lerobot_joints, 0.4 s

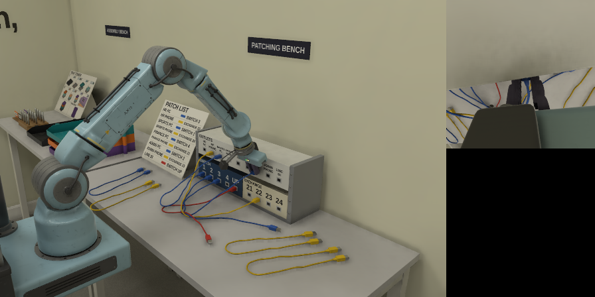R joints 4 44 -1 93 3 21 -18, 695 -53 904, 41 -1 -91, -1 -100 0, 14. Torso joints 513. Base. Camera -250 -969 1446, 62 71 -33, 75 -66 0
{"j1.pos": 4.4, "j2.pos": 43.9, "j3.pos": -1.4, "j4.pos": 93.3, "j5.pos": 3.3, "j6.pos": 21.5, "j7.pos": -17.6, "grip.pos": 19, "t1.pos": 513.3, "forward.pos": 0.0, "left.pos": 0.0, "turn_left.pos": 0.0}

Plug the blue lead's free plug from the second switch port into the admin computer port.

{"j1.pos": 4.4, "j2.pos": 43.7, "j3.pos": -1.3, "j4.pos": 93.9, "j5.pos": 3.6, "j6.pos": 20.5, "j7.pos": -17.4, "grip.pos": 40, "t1.pos": 513.4, "forward.pos": 0.0, "left.pos": 0.0, "turn_left.pos": 0.0}
